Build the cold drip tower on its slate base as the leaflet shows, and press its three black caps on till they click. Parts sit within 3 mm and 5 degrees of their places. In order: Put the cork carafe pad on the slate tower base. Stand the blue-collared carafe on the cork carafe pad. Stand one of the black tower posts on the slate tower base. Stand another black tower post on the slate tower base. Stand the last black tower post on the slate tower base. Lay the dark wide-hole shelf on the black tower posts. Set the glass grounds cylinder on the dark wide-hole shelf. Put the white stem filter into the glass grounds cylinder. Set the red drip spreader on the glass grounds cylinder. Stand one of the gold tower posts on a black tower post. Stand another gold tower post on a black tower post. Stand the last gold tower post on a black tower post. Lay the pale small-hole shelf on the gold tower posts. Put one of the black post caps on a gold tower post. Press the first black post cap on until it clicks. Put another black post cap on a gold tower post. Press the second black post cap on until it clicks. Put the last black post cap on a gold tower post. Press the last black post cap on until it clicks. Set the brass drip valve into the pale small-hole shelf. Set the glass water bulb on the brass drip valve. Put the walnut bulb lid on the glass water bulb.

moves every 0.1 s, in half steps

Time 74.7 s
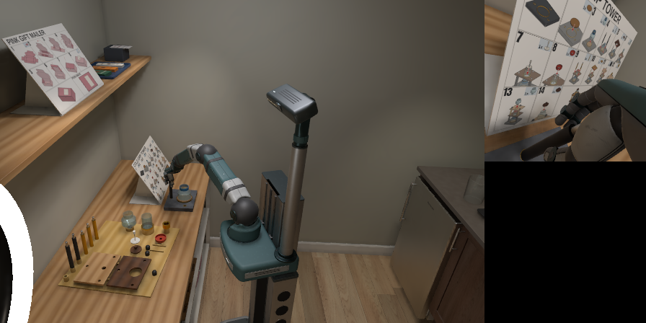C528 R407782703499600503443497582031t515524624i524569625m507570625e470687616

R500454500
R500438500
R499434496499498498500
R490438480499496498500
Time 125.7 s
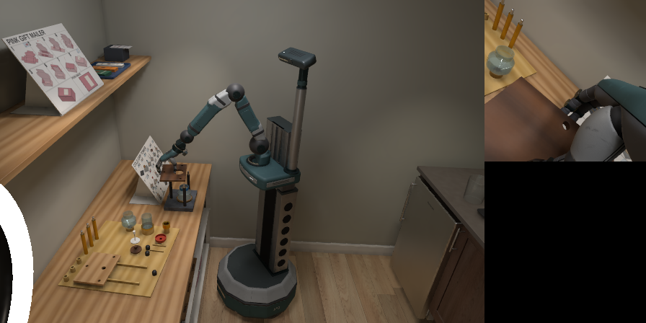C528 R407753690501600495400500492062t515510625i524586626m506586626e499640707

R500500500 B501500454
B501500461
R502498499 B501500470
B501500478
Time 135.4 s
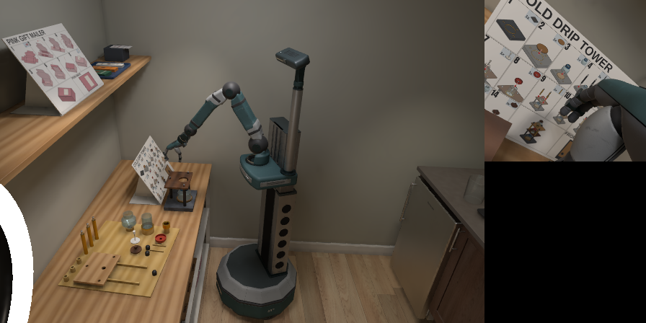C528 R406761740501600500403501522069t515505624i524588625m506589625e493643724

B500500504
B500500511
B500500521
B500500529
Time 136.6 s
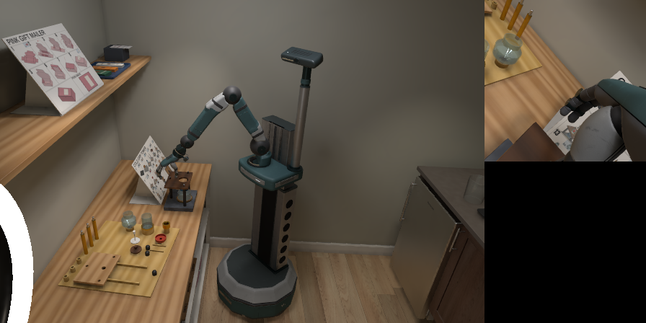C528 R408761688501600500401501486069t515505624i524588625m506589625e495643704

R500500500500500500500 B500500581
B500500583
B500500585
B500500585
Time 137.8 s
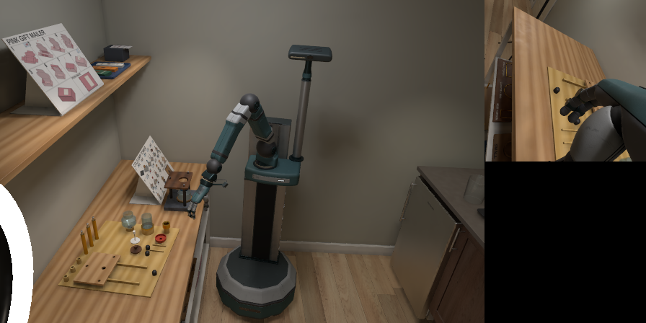C528 R464761603500600501435501424069t515505624i524588625m506589625e517643673

B500500553
B500500545
B500500538
R498500501 B500500530
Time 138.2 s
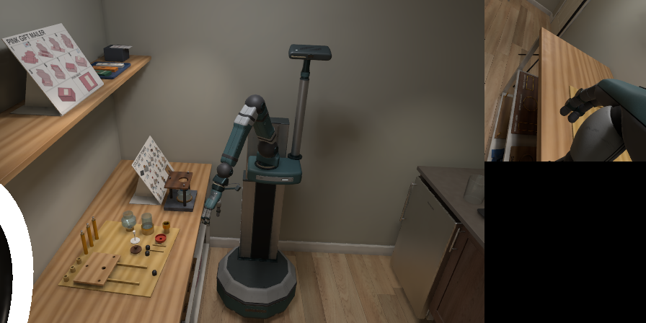C528 R480761594500600501446501416069t515505624i524588625m506589625e524643670

B500500523
B500500514
R497500500
hold
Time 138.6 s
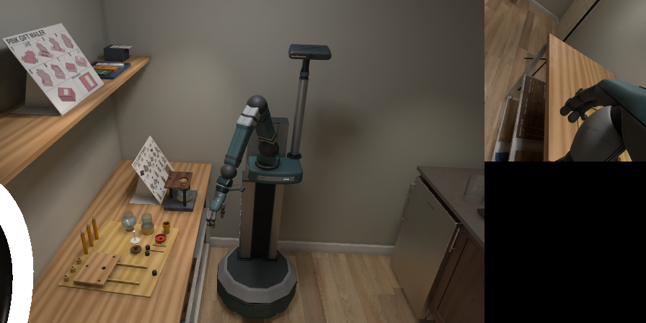C528 R484761591500600501448501414069t515505624i524588625m506589625e526643669

R500500500
hold
hold
hold
B502500500
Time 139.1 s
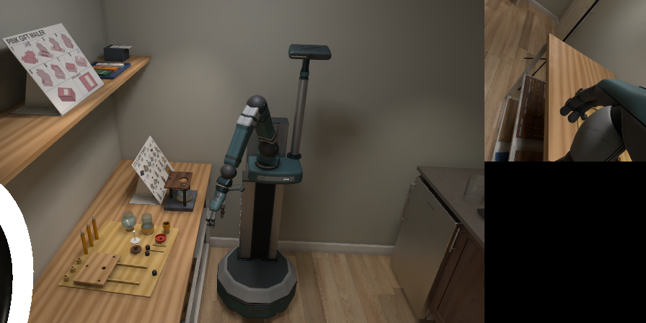C528 R484761591500600501448501414069t515505624i524588625m506589625e526643669

B507500500
B514500500
B522500500
B530500500
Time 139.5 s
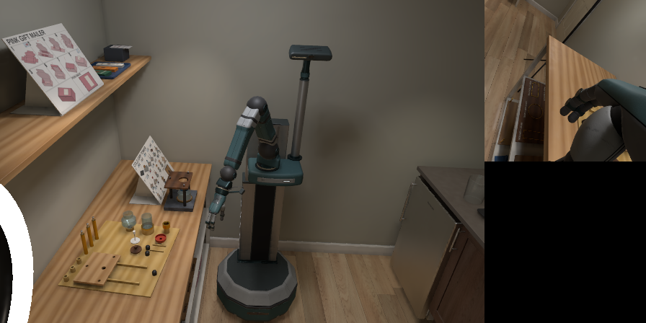C528 R484761585500600501448501414069t515505624i524588625m506589625e526643663

B538500500
B544500500
B550500500
B555500500
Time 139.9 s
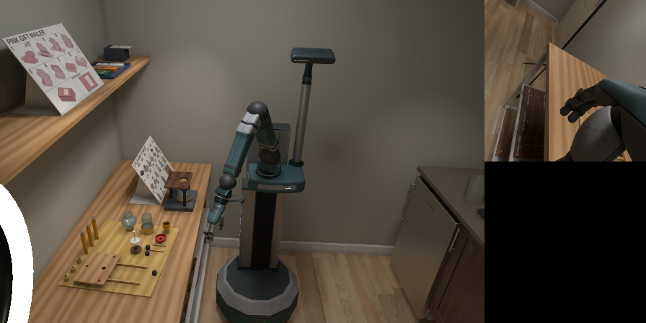C528 R484761565500600501448501414069t515505624i524588625m506589625e526643645

B560500500
B565500499
B569500499
B570500499
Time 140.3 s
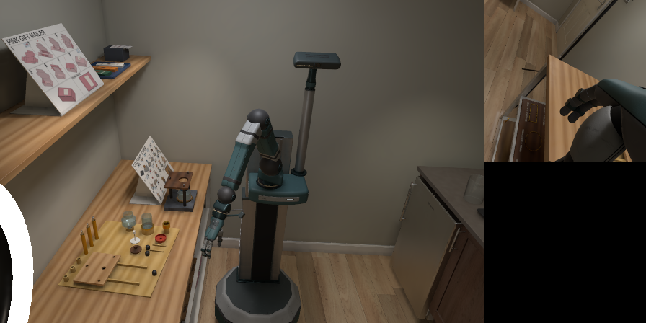C528 R484761537500600501448501414069t515505624i524588625m506589625e526643618

B572500500
B573500500
B574500500
B573500499
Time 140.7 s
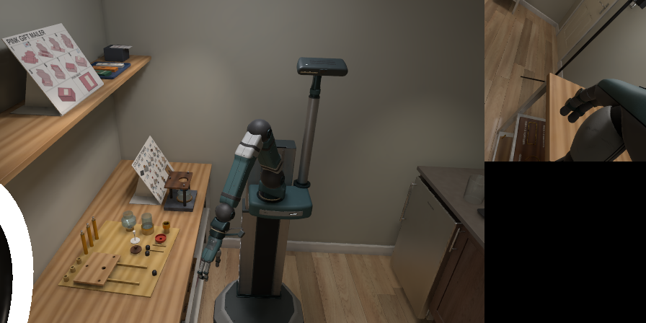C528 R484761506500600501448501414069t515505624i524588625m506589625e526643587

B571500499
B568500499
B565500500
B561500500
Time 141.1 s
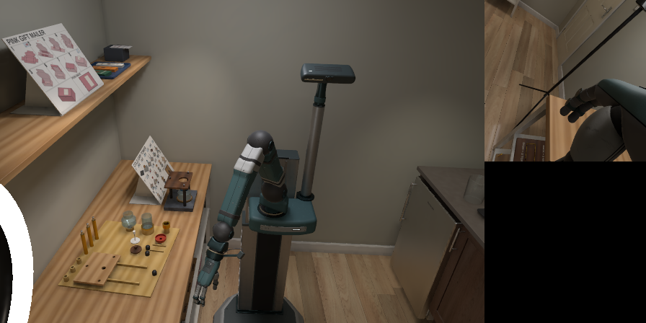C528 R483761478500600501448501415069t515505624i524588625m506589625e526643558

B556500500
B551500499
B545500500
B538500500
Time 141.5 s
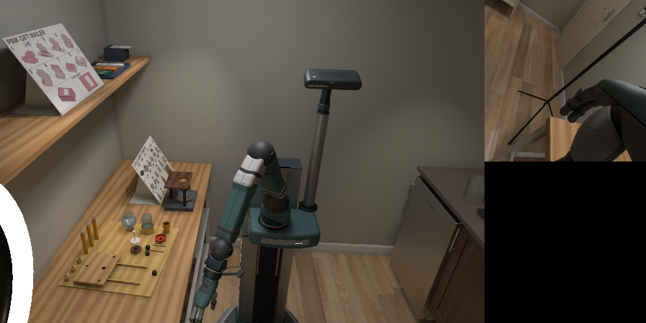C528 R483761459500600501448501415069t515505624i524588625m506589625e526643536

B531500500
B523500500
B516500500
B508500500
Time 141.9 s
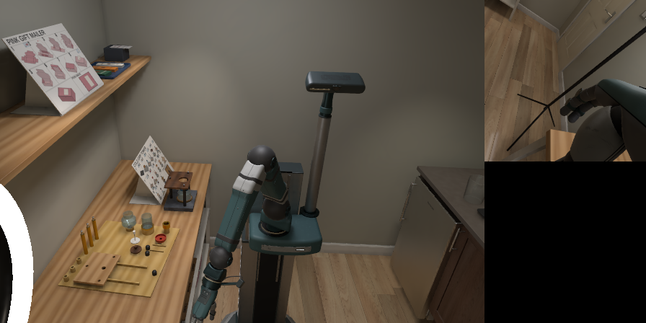C528 R483761448500600501448501415069t515505624i524588625m506589625e526643525

B503500498
B501500492
B502500484
B504500476
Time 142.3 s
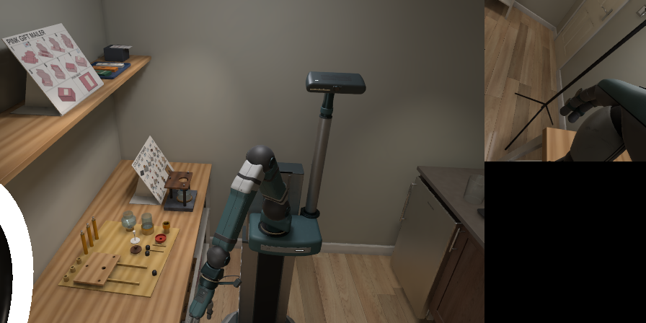C528 R479761449500600501445501416069t515505624i524588625m506589625e525643525

B506500468
R498500501500500500500 B508500460
B509500453
B509500447
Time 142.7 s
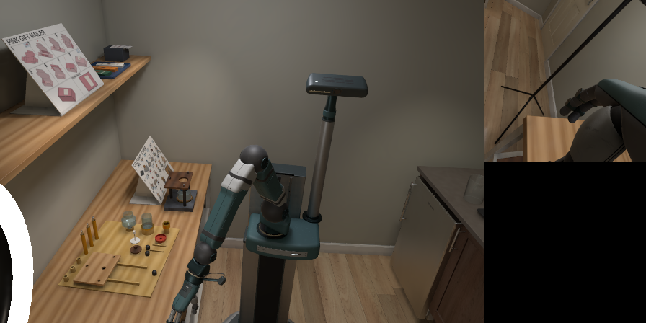C528 R464761455500600501436501424069t515505624i524588625m506589625e519643524

B510499441
R498500501 B512499436
B513499431
B513499427
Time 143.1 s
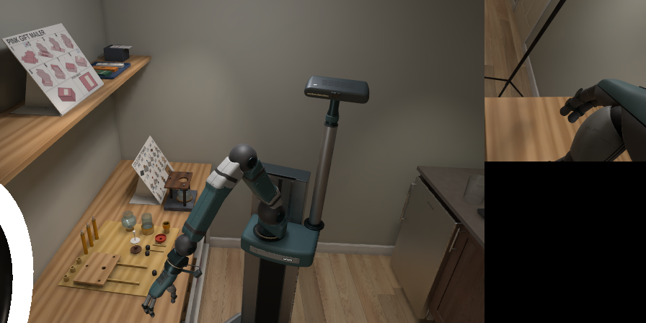C528 R442761469500600501422501438069t515505624i524588625m506589625e509643526

B514499423
B515499420
R498500501 B515499417
B515499415
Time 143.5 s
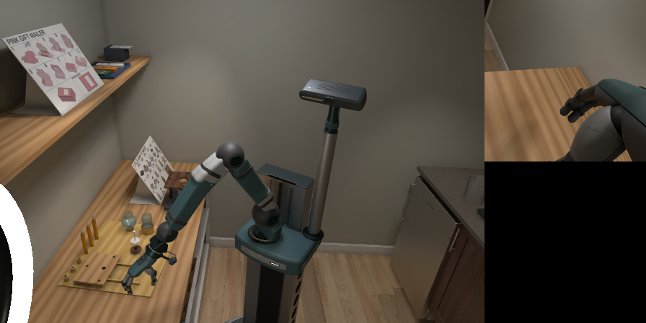C528 R419761491500600501409501458069t515505624i524588625m506589625e498643530

B515499414
B515498414
B515498415
B515499417
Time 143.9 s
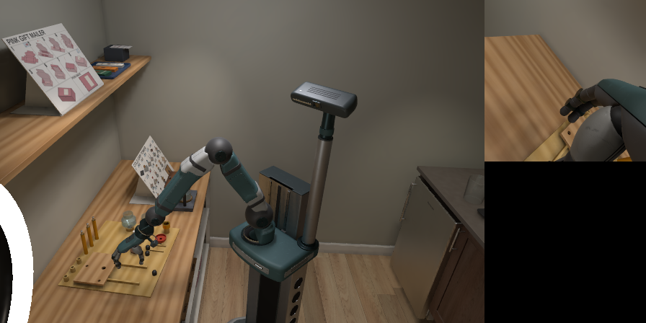C528 R401761520501600501402501482069t515505624i524588625m506589625e488643538

B515499421
B515499422
R500500500 B514499424
B513499429
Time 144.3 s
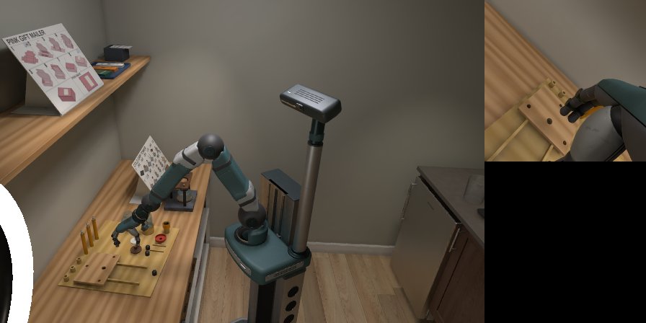C528 R391761548501600500400501505069t515505624i524588625m506589625e480643547

B511499434
B510499441
B510499447
R500500500 B509499453
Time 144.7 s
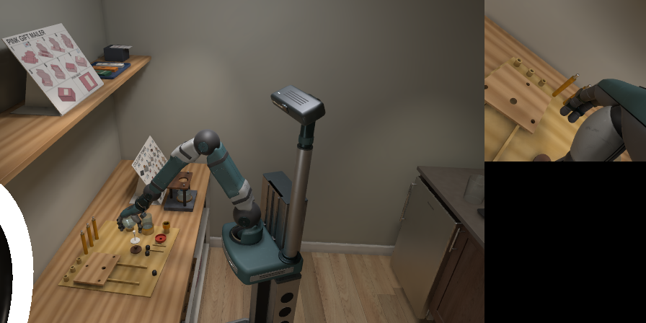C528 R389761569501600500402501520069t515505624i524588625m506589625e475643555

B507499459
B506499467
R503498500 B505499474
B503499482
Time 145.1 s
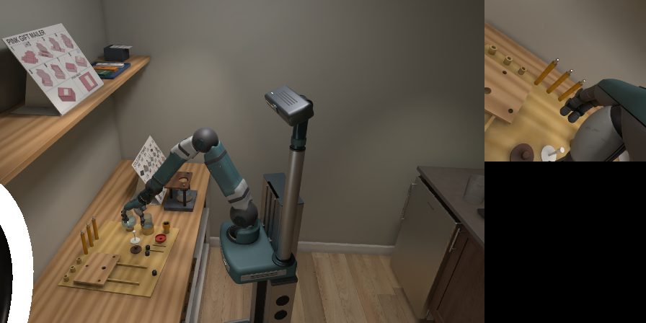C528 R389761583501600500405501531069t515505624i524588625m506589625e473643559

R499500498 B502499490
hold
hold
hold
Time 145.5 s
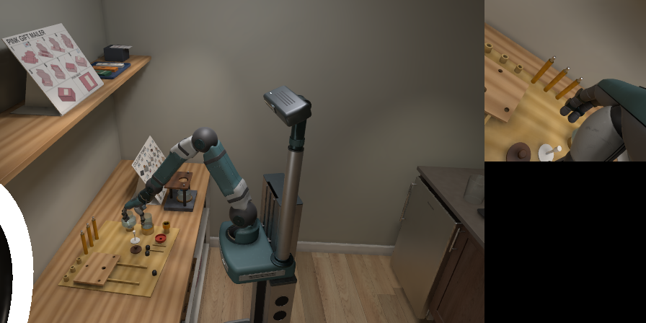C528 R388761585501600500405501532069t515505624i524588625m506589625e473643560

hold
R500502520500504500500 B500500500
R501506542500510500500
R502510569500514500500
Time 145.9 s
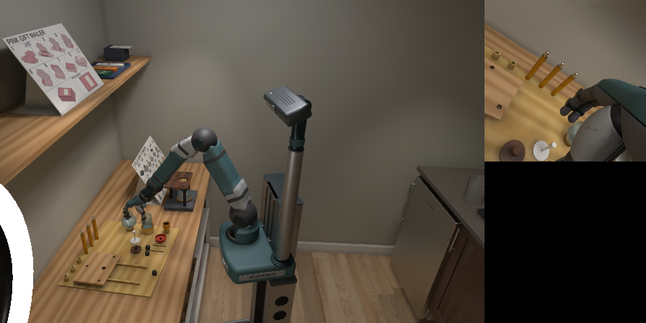C528 R389762590501600500407501536069t515505624i524588625m506589625e472644562

R503514588500518500500
R503522598500518500500
R504528599501518502500
R504532599501518502500
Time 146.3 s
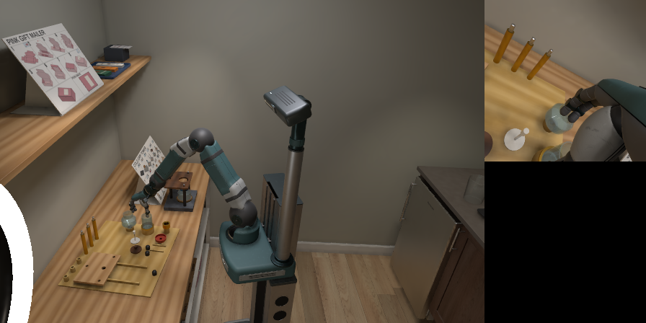C528 R389767610500600500412500548069t515505624i524588625m506589625e469648570

R504534595501516502500
R504538585501514502500
R504540572501512502500
R504536545
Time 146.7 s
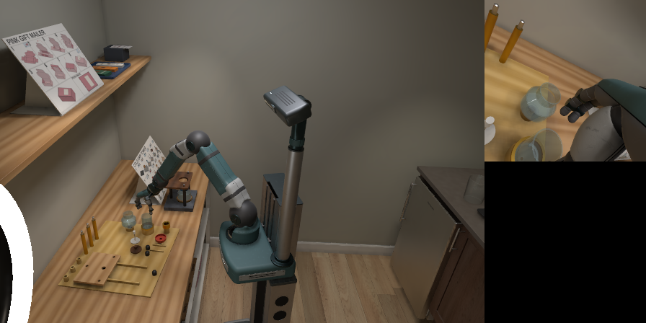C528 R390775626500600500418500557069t515505624i524588625m506589625e464655580

R503530520500504500500
R502518506
hold
R501500502
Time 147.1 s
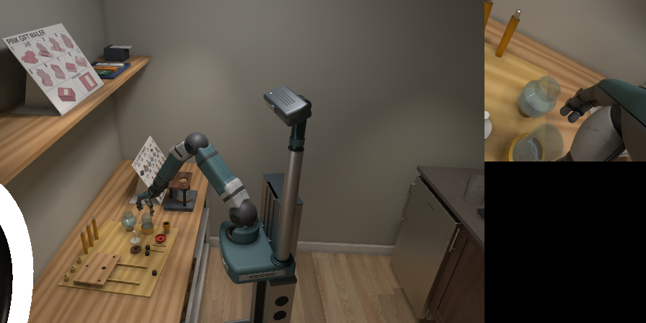C528 R390778628500600500418500558069t515505624i524588625m506589625e462658582

hold
R500502500
R500514500
R500526500502498499500
R500534500
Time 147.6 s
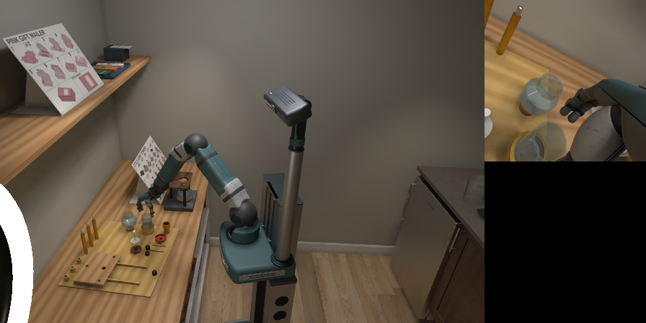C528 R390781628500600500418500557069t515505624i524588625m506589625e461660583

R500534500
R500530500
R500524500
R500514500
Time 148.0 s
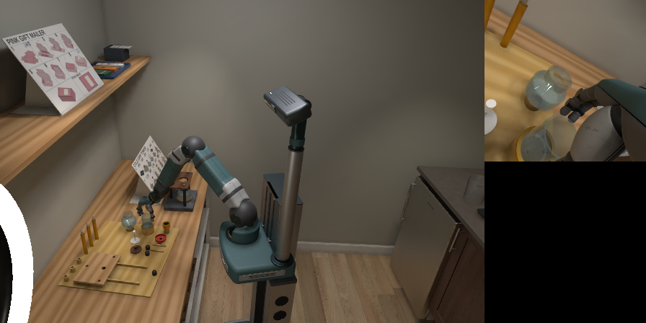C528 R390787628501600500418500557069t515505624i524588625m506589625e458664585

R500504500
hold
Rt500506500i500494500m500495500
hold
Rt500506500i500494500m500495500
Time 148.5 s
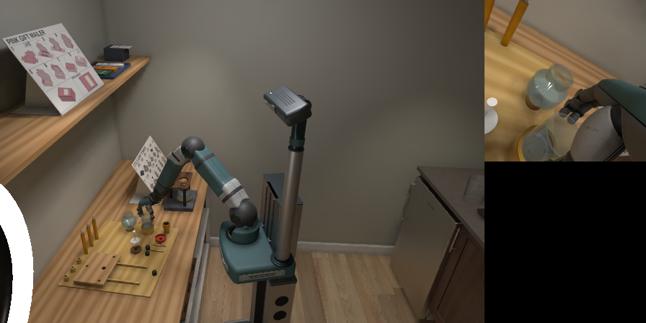C528 R390788628500600500418500557063t515508624i524585625m506586625e458664585

Rt500505500i500495500m500495500
Rt500504500i500495500m500495500
Rt500504500i500495500m500495500
Rt500504500i500501500m500495500
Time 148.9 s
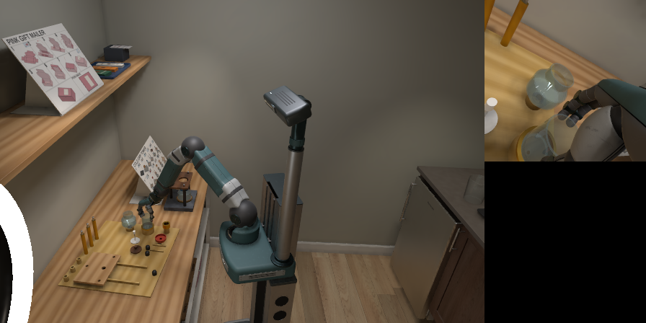C528 R390788628500600500418500557051t515513624i524579625m506580625e458664585

Rt500502500i500499500m500499500
Rt500510499i500495500m500496499
Rt501517497i499491499m500492498
Rt501520497i499491499m500491498
Rt501520497i499489499m500489498
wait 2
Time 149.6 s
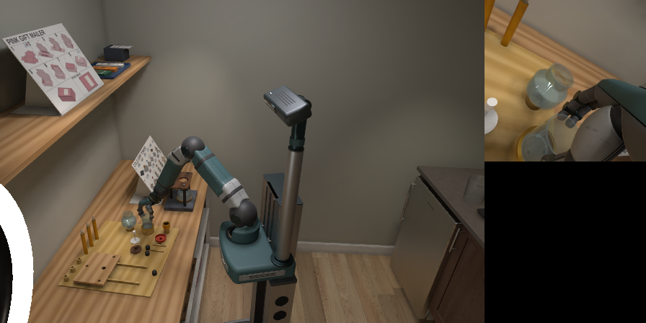C528 R390788628500600500418500557048t515516624i524578625m507579625e458664585

hold
R500480500
R501458502
R502442503
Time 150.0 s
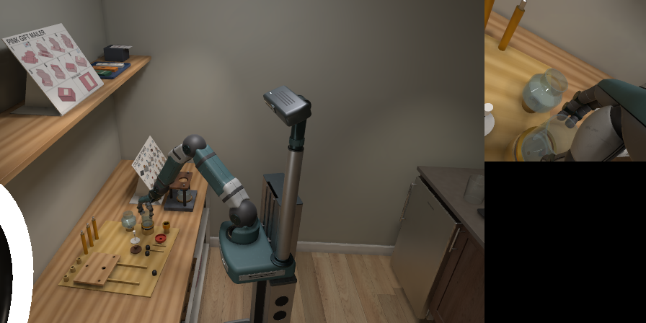C528 R390782628500600500418500557048t515515624i524577626m507578625e460661584

R506436511500502500500
R519438538500508500500
R534444569500514500500
R541448584500518500500
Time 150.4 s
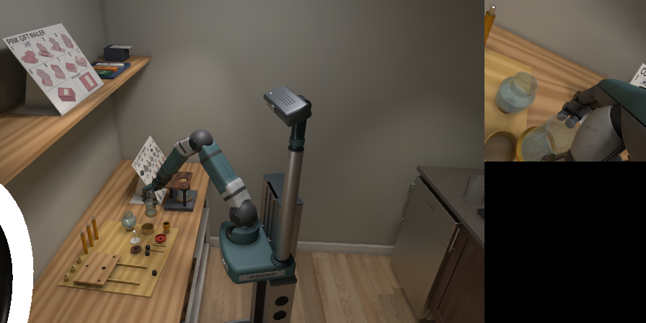C528 R394771636500600500421500561048t515515624i524577626m507578625e467655583

R542450586500518500500
R542450586500518500500
R543448588500516500500
R544448589502516499500
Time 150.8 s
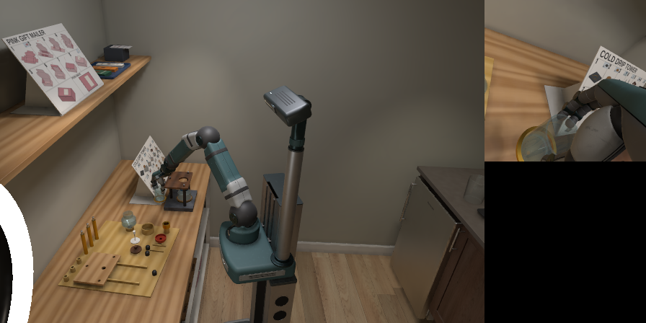C528 R403759656500600500431500572048t515515624i524577626m507578625e474653587

R546450588500516500500
R544450585500516500500
R545450586500516500500
R546456591502514499500
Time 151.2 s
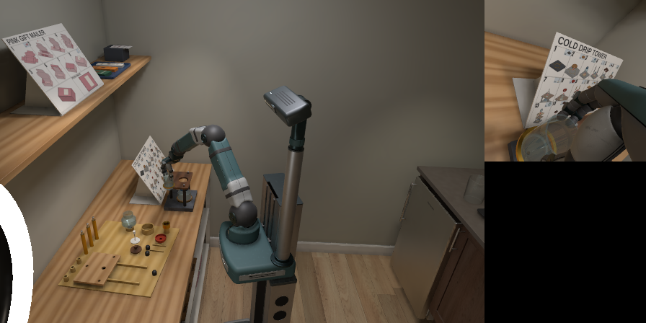C528 R411750672500600500439500579048t515515624i524577626m507578625e479653591

R547466592502514499500
R548480594500516500500
R549488596501516502500
R546496591503514500500
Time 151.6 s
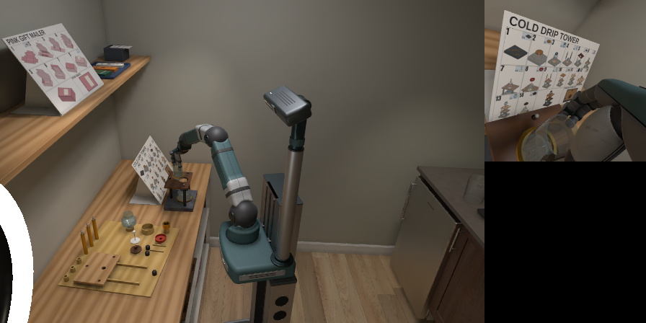C528 R422745694500600500449500586048t515515624i524577626m507578625e481658599

R542504579502512499500
R528516551t502521496
R515524526
R506518508501502502500
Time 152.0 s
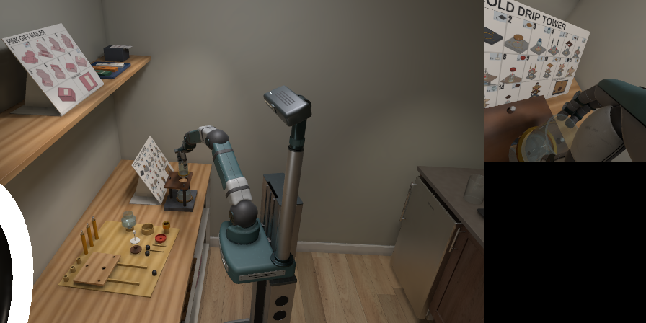C528 R427748703501600500452501588048t515515624i524577626m507578625e482664606

hold
hold
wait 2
R500500500
R498506501500502500500
